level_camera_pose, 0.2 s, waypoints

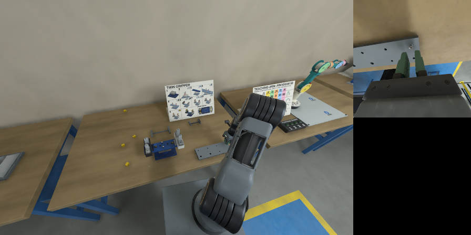R 357 703 447, -1 100 0, 96 0 28, 16. Base. Head -10 46. Camera 763, 0 72 69, 100 0 0
R589676362499600500596500528016 B500500500 E500500

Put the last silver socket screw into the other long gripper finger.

R589678362500600500596500528024 E501500
